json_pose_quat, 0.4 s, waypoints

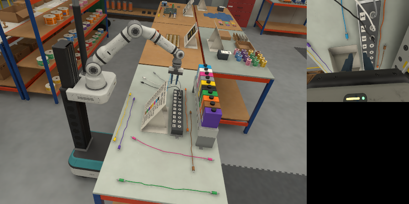R 653 100 194, -2 -26 -96, 100 -3 -1, 28. Base. Camera 599 -1275 1066, -5 78 -62, 99 12 7
{"arm": {"position": [0.653, 0.100, 0.194], "rotation": [0.088, 0.712, 0.690, -0.101], "gripper": 0.028}, "base": [0.000, 0.000, 0.000]}

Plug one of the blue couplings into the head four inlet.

{"arm": {"position": [0.609, 0.100, 0.183], "rotation": [0.222, 0.684, 0.651, -0.242]}}
